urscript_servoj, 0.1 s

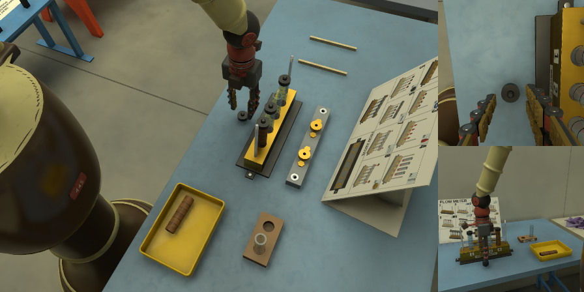R joints -40 37 48 67 0 27 139, 492 382 882, 1 0 -100, 99 -17 0, 44. Torso joints 422. Camera 648 -201 1668, -20 48 -86, 96 28 -7
servoj([-0.6911, 0.6447, 0.8421, 1.1668, -0.0024, 0.4761, 2.4309])
rq_move(169)
set_torso([0.422])

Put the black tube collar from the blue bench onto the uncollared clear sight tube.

servoj([-0.6918, 0.6758, 0.8412, 1.1475, -0.0027, 0.4659, 2.4318])
